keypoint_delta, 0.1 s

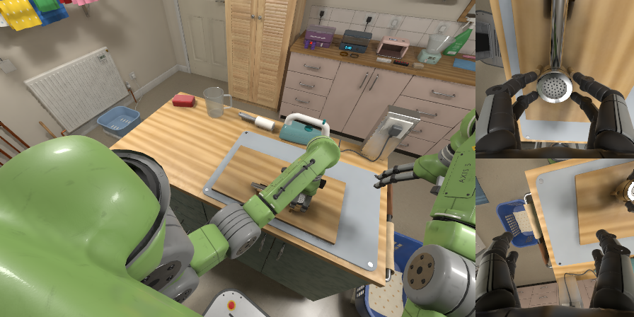R 479 492 284, 0 100 1, -80 -1 60, 126, tips 18 -74 147, 18 74 147, -18 74 147, -18 -74 147. L 227 648 359, 0 100 0, 41 0 91, 55, tips 19 36 146, 18 -36 146, -18 -36 146, -18 36 147. Base. Camera 727, 0 76 65, 100 0 0

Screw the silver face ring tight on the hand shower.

R500500500t500500500i500500500r500500500 L501499500464501511534501489t500501500i500500500m500499500r500500500 B500500500
